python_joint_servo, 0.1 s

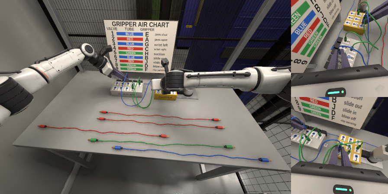R joints 89 31 -103 104 40 -67 84, 607 -97 954, 70 5 -71, 7 -100 0, 13. L joints 80 24 -80 47 109 -61 -52, 688 105 955, 26 -57 -78, -92 -40 -1, 13. Torso joints 389. Camera 150 -2 1358, 68 -2 -73, -3 -100 0
right.servo_j([1.556, 0.545, -1.791, 1.820, 0.706, -1.167, 1.473])
right.gripper.move(0.013)
left.servo_j([1.405, 0.419, -1.398, 0.825, 1.900, -1.072, -0.912])
left.gripper.move(0.013)
torso.move(0.389)

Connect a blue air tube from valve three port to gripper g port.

right.gripper.move(0.000)
left.servo_j([1.405, 0.419, -1.399, 0.824, 1.900, -1.073, -0.911])
left.gripper.move(0.000)
